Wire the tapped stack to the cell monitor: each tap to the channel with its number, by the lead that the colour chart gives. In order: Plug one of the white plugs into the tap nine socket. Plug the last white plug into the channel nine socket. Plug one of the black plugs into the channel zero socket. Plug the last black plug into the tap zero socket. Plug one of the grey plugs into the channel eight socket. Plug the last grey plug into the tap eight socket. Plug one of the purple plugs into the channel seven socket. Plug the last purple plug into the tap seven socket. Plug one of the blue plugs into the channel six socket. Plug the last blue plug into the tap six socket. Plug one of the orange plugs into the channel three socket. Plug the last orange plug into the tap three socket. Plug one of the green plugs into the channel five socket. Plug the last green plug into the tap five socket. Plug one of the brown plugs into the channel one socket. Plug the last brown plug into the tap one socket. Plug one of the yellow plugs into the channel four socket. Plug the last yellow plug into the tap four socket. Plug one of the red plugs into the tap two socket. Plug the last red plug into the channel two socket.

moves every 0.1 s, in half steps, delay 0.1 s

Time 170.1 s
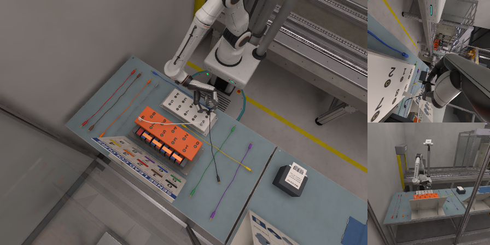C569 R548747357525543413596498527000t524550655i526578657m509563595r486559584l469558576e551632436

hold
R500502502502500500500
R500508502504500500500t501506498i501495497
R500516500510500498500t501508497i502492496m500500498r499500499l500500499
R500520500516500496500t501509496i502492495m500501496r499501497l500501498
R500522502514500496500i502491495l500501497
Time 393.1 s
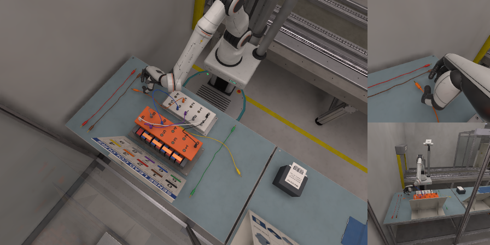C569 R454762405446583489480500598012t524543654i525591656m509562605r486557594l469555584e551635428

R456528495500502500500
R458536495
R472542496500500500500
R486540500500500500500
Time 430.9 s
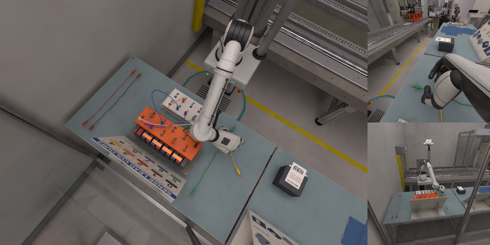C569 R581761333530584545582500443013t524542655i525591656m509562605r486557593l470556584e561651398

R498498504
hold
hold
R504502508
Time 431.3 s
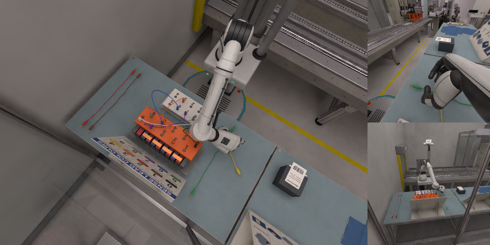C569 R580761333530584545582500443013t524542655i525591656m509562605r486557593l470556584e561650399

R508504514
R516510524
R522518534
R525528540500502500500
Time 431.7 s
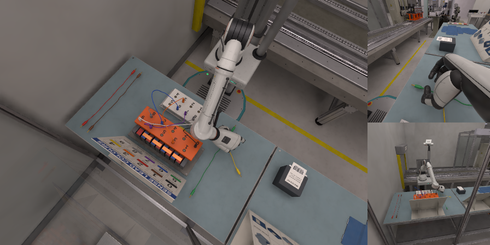C569 R582763336531584545582500443013t524542655i525591656m509562605r486557593l470556584e562649400

R523536538
R516540528
R508538514
R502530506
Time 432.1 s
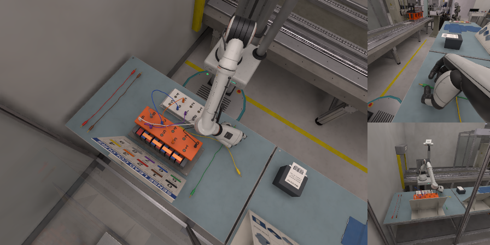C569 R587771343531584545582501443013t524542655i525591656m509562605r486557593l470556584e563648400

R502520504
R500512502
R500508502
R498504502
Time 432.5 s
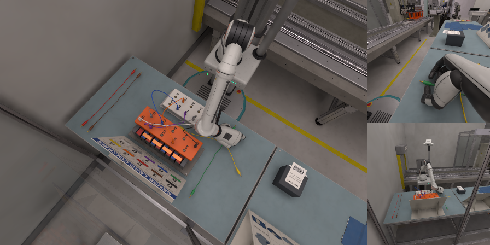C569 R588776343531584545582501443013t524542655i525591656m509562605r486557593l470556584e563651398

hold
hold
Rt500504500i500496500
hold
Ri500496500
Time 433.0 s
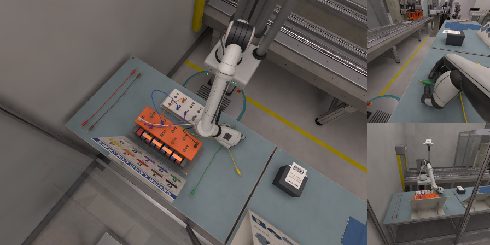C569 R588776343531584545582500443011t525544655i525589656m509562605r486557593l470556584e562651398

Rt499503500i500496501
Rt499503500i500496501
Rt499503500i500495500
R500502504t500504500i501495500
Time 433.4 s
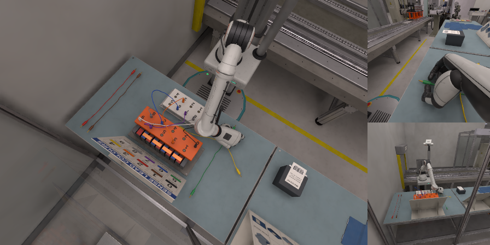C569 R588776343531584545582500443005t525547655i525585657m509562605r486557593l470556584e562651398

Ri501495500
Rt500504500i501495500
Rt499504500i500495500
Rt499500500i499500500
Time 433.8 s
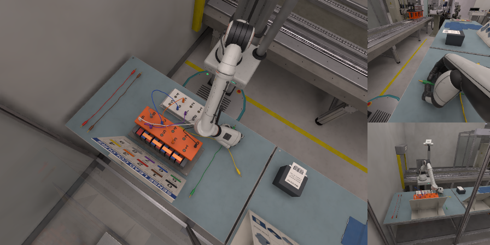C569 R587776343531584545582501443000t525549655i526580657m509562605r486557593l470556584e562651398

Rt499501499i500498499m500500499
Rt500504498i501496498m500500496r500501497l501500497
Rt500506497i501495497m500499495r500500496l501501496
Rm500500495r500500496
Rt500507498i501495498m500500495r500500496l501501496
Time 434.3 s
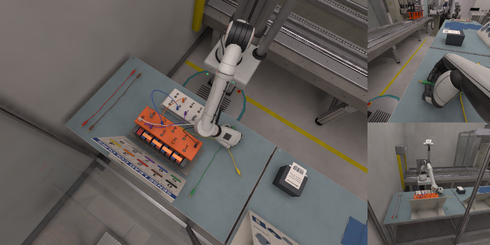C569 R587777343531584545582501443000t525550654i526578656m509562602r486557591l470556582e562651398

Rt500506498m500500496r500500496
Rm500500496r500501496l500501497
Rm500500496r500501496l500501497
R502498502t500510496i501491495m500500496r499501496l500501497
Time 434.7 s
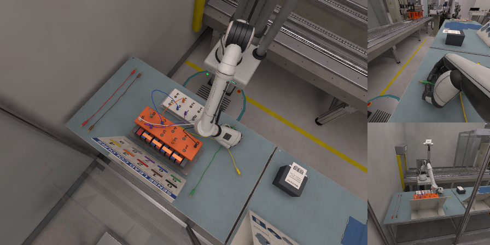C569 R587777343531584545582501443000t525550654i527578656m509562596r486557586l470557577e562651398

R502494502498502500500t501516493i502486492m500501497r499501497l500501497
R502488502t502518492i503485491m500501497r499502498
R500480504496500500500t502514494i503488494m500501497r500502498l500501498
R500474502t501509496i502492496m500501497r500502497l500501498
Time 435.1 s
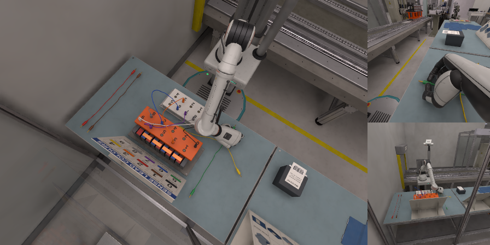C569 R588776343531584544581500442000t525551654i526577656m509563591r486559582l469559574e563650399

R500466500494500502500t501508497
R500460498492500504500i500492496r499502499
R500452500492498504500
R502446498492498502500t501510495i501491495
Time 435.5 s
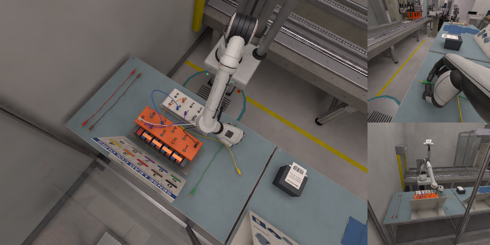C569 R588769343530587540581499442000t525551655i527578656m510564589r486561579l469560572e565645403

R502440494488498502500t502512494i502489494
R502434492486498504500t501508496i501493496
R502432492486498506500
R500428486484498506500t501509496i501492496
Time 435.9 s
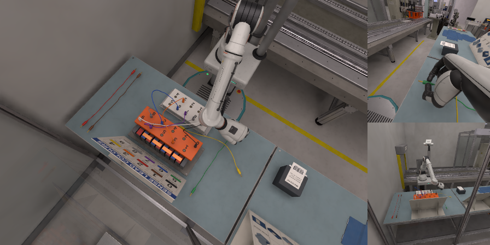C569 R588757341527591533582496443000t525551654i527578656m510564589r485561579l469560572e568638411

R498422482484498506500t502511495i502490495
R494420476482500506500t501508496i501493496
R488422470482500506500
R481424462480500506500
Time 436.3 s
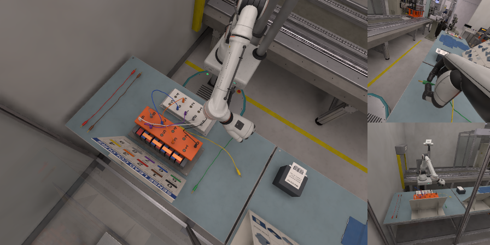C569 R587739335521596519583493445000t525551654i526578656m510564589r485561579l469560572e573631423

R473428452480502506500
R465432442480504506500
R457440433482504506500t502509496i502492496
R447444423482504506500t502511495i502490495
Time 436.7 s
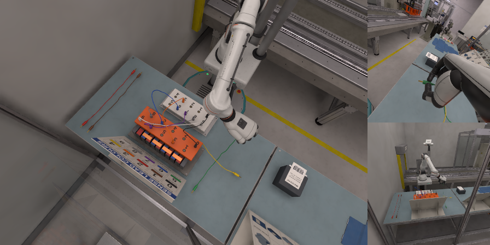C569 R582725324517598506583489445000t525551654i526578656m510564589r485561579l469560572e573630425

R437448413480506508500t502513494i502488494
R429452407478506508500t502514493i502487493
R425454405478506508500t502516492i503485492
R421452405478508510500t502518491i503484491
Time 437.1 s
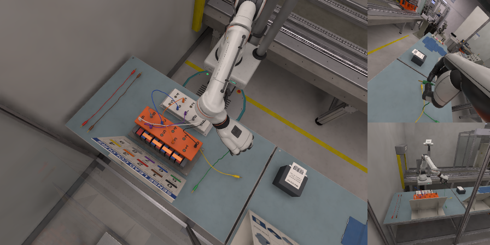C569 R568714305512599492581486444000t525551654i526577656m510564588r485561579l469560572e568634418

R421448407476508510500
R425442413476506512500i502484490
R429434421474508512500
R437424433474508512500
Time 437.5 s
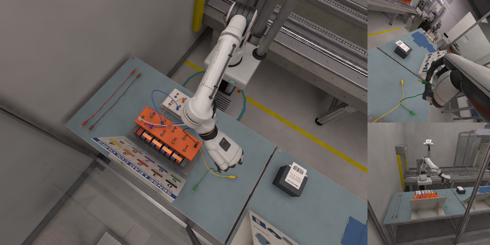C569 R551703284505597477580483443000t523552655i530577657m510564588r485561579l469560572e561642408

R443412447472506512500t506518490
R452402463474506512500
R460396479476506512500
R468398494478506512500
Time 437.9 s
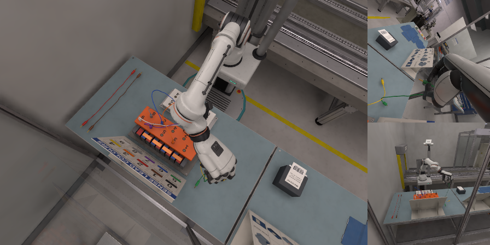C569 R538685271496592460579479442000t524551655i526577657m510564588r485561579l469560572e557647404

R474410504482506510500
R482430506486504506500t504517491i503486492
R488456506490502504500t503513493i502490494r500500499
R492476504t502510495i501493496
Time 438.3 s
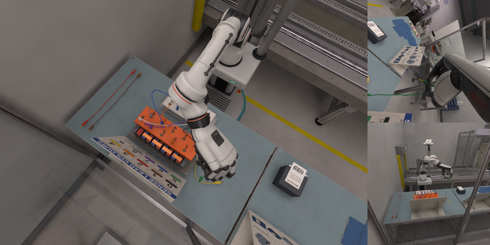C569 R532666270488586450578477442000t525551655i526577657m510564588r485561579l469560572e557646406

Rt502509495
hold
Ri501493497
hold
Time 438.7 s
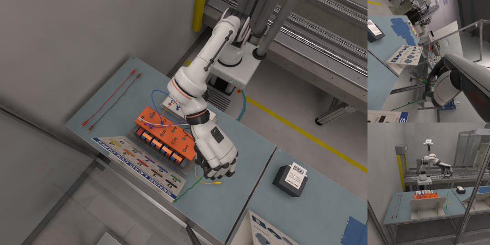C569 R531663270487584448578476443000t525551655i526577657m510564588r485561579l469560572e556646406

hold
hold
hold
hold
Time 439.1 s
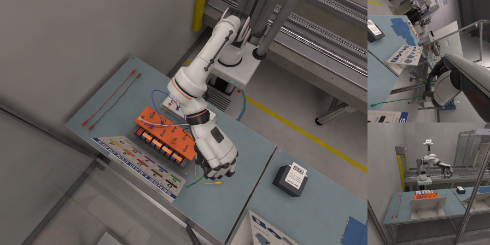C569 R531663270487584448578476443000t525551655i526578657m510564588r485561579l469560572e557645406

hold
hold
hold
hold
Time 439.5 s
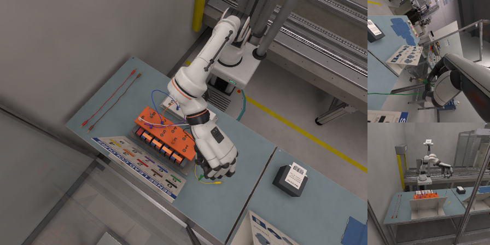C569 R531663270487584448578476443000t525551655i526578657m510564588r485561579l469560572e557645406

hold
hold
hold
hold
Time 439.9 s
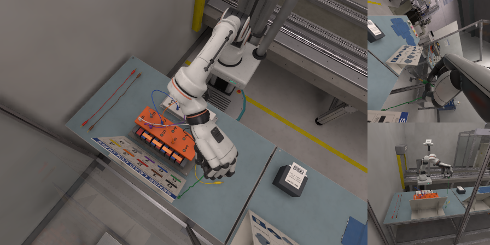C569 R531663270487584448578476443000t525551655i526578657m510564588r485561579l469560572e557645406

hold
hold
hold
hold
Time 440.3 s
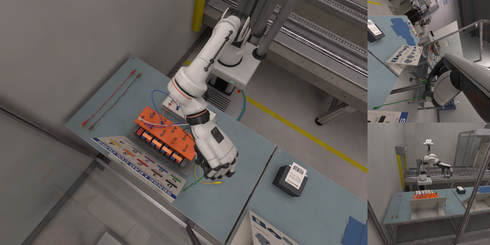C569 R531663270487584448578476443000t525551655i526578657m510564588r485561579l469560572e557645406

hold
hold
hold
hold
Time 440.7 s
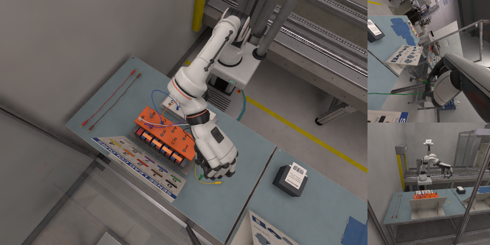C569 R531663270487584448578476443000t525551655i526578657m510564588r485561579l469560572e557645406

hold
hold
hold
hold
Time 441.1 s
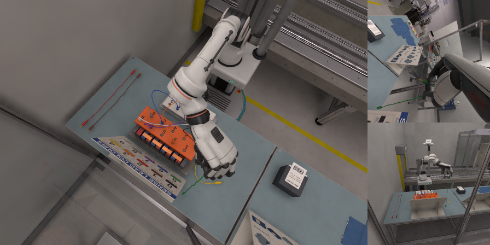C569 R531663270487584448578476443000t525551655i526578657m510564588r485561579l469560572e557645406

hold
hold
hold
hold
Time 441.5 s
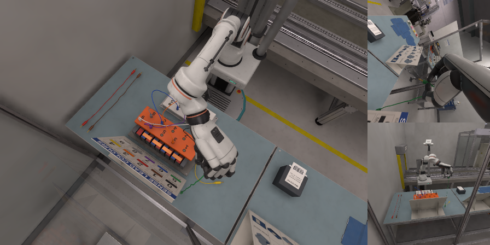C569 R531663270487584448578476443000t525551655i526578657m510564588r485561579l469560572e557645406

hold
hold
hold
hold
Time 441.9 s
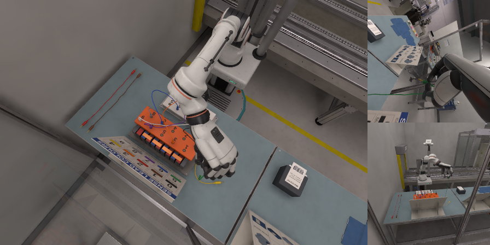C569 R531663270487584448578476443000t525551655i526578657m510564588r485561579l469560572e557645406

hold
hold
hold
hold
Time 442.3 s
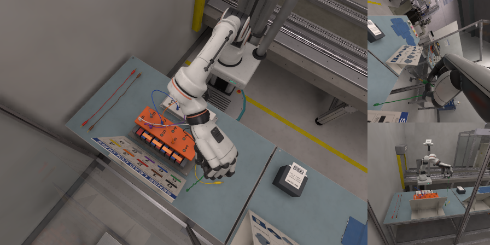C569 R531663270487584448578476443000t525551655i526578657m510564588r485561579l469560572e557645406

hold
hold
hold
hold
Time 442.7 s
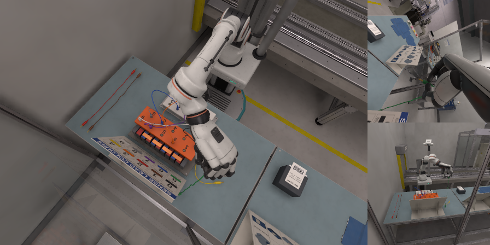C569 R531663270487584448578476443000t525551655i526578657m510564588r485561579l469560572e557645406

hold
hold
hold
hold
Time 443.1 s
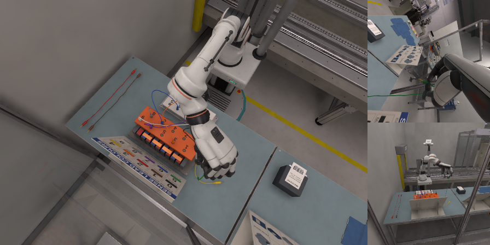C569 R531663270487584448578476443000t525551655i526578657m510564588r485561579l469560572e557645406

hold
hold
hold
hold
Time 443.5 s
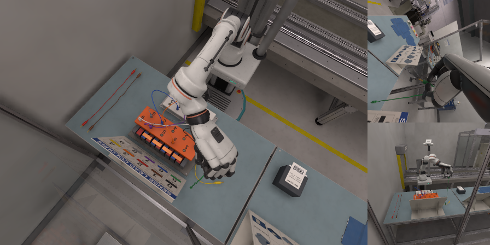C569 R531663270487584448578476443000t525551655i526578657m510564588r485561579l469560572e557645406

hold
hold
hold
hold
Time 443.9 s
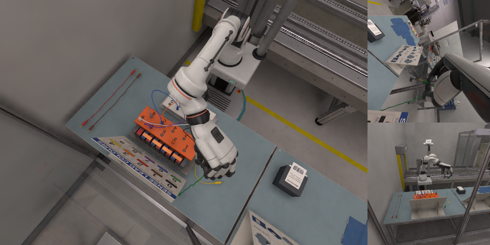C569 R531663270487584448578476443000t525551655i526578657m510564588r485561579l469560572e557645406

hold
hold
hold
hold
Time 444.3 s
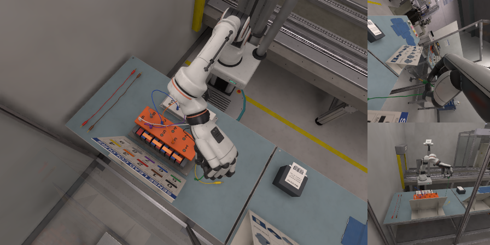C569 R531663270487584448578476443000t525551655i526578657m510564588r485561579l469560572e557645406

hold
Rt503509495
hold
hold
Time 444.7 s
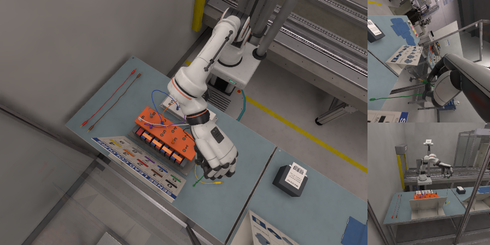C569 R531663270487584448578476443000t525551655i526578657m510564588r485561579l469560572e557645406

hold
hold
hold
hold
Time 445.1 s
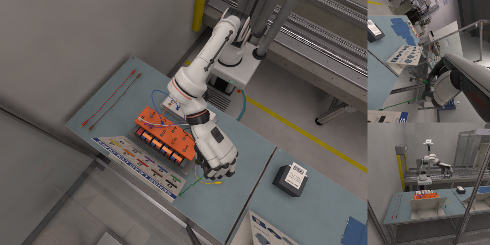C569 R531663270487584448578476443000t525551655i526578657m510564588r485561579l469560572e557645406

hold
hold
hold
hold
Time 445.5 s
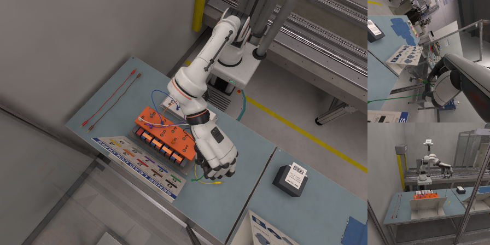C569 R531663270487584448578476443000t525551655i526578657m510564588r485561579l469560572e557645406

hold
hold
hold
hold
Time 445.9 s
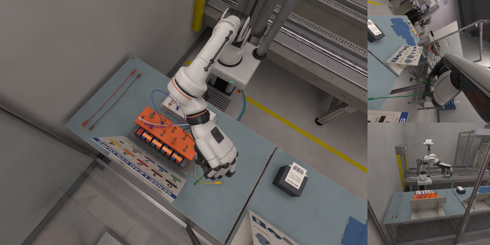C569 R531663270487584448578476443000t525551655i526578657m510564588r485561579l469560572e557645406

hold
hold
hold
hold
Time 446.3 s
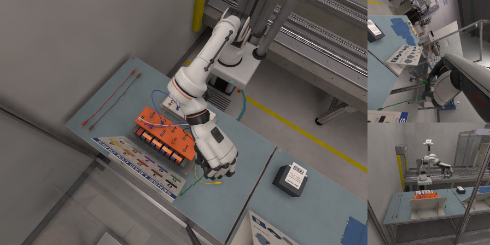C569 R531663270487584448578476443000t525551655i526578657m510564588r485561579l469560572e557645406

hold
hold
hold
hold
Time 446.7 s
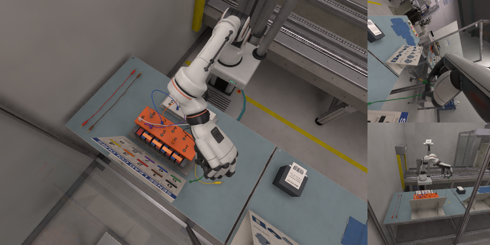C569 R531663270487584448578476443000t525551655i526578657m510564588r485561579l469560572e557645406

hold
hold
hold
hold
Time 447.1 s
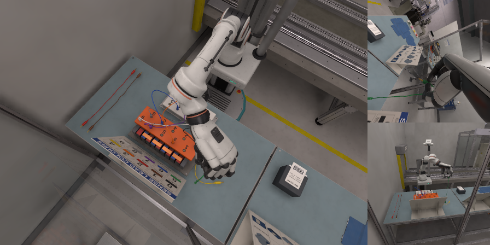C569 R531663270487584448578476443000t525551655i526578657m510564588r485561579l469560572e557645406

hold
hold
hold
hold
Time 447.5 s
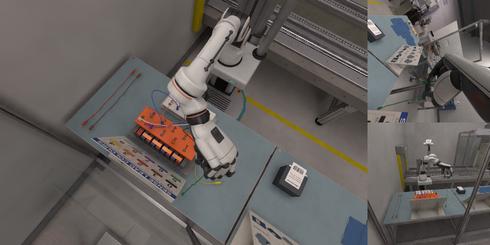C569 R531663270487584448578476443000t525551655i526578657m510564588r485561579l469560572e557645406

hold
hold
hold
hold
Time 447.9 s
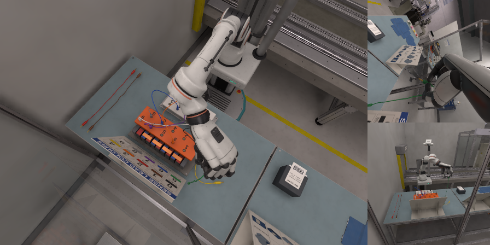C569 R531663270487584448578476443000t525551655i526578657m510564588r485561579l469560572e557645406

hold
hold
hold
R504488506498502502500
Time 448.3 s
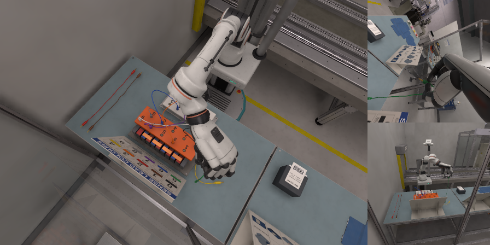C569 R531663270487584448578476443000t525551655i526578657m510564588r485561579l469560572e557645406

R506476510496502502500
R512454514492504504500t503510495
R516438520490506506500t503509495
R522412532486506508500t503510495
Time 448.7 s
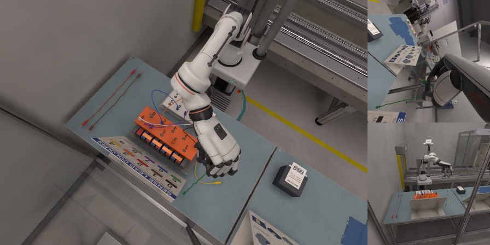C569 R532658271485583446578476442000t525551655i526578657m510564588r485561579l469560572e559642410

R519396542484508508500t503512494i502491495
R507388554484512508500t503514493i502489494
R493392562486514508500t503515492i502487493
R469404570486516506500t503517491i503486492
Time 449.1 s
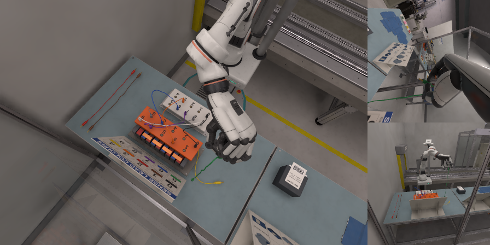C569 R535637279477575438575473439000t525551655i526578657m510564588r485561579l469560572e566633422

R447414575488518506500t503519490i503484491
R423428583490520506500t504517491i503486492
R407444585490522504500t503517491i500485491
R393464583492522502500t503515492
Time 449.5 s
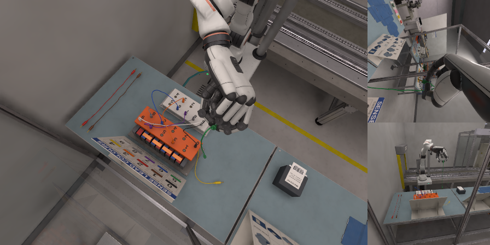C569 R524618294465568435568471433000t526552655i531578658m510564588r485561579l469560572e570627435

R381476580494522500500t504517491
R373486580494522498500t503518490i503484490
R369494578496524498500
R369502576498524498500i500483489
